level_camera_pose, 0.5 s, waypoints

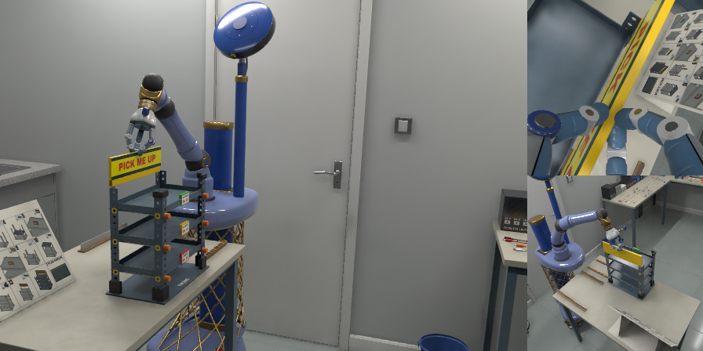R -412 304 1820, -14 87 -47, -96 0 29, 3, tips 0 -14 145, 4 5 144, -5 5 144. Base. Camera 738, 1 20 98, 100 -3 0
R397576705486587453404500529003t500500500i500500500m500500500 B500500500

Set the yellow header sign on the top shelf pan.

R397576705486588454404500529032t500528481i470480470m529482472
